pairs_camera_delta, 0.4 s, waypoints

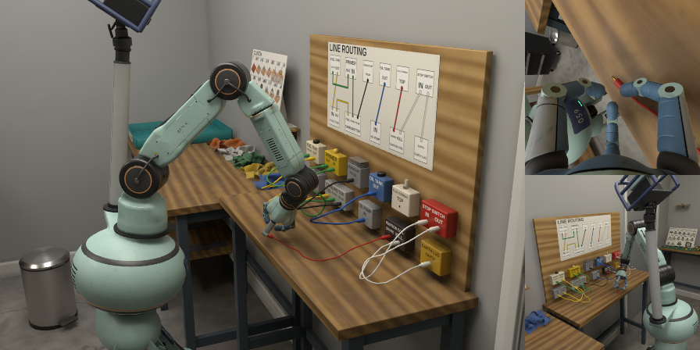R 23 167 1755, -35 57 74, 43 80 -41, 25, tips 0 -20 133, 18 10 133, -18 10 133. Base. Camera 714, -2 -96 -29

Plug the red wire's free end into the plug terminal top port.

position x=-5 y=+22 z=+18 rotation rx=+0.1 ry=+0.7 rz=+0.0 grip=+1 thumb thumb_x=+0 thumb_y=+0 thumb_z=+0 index index_x=+0 index_y=+0 index_z=+0 middle middle_x=+0 middle_y=+0 middle_z=+0
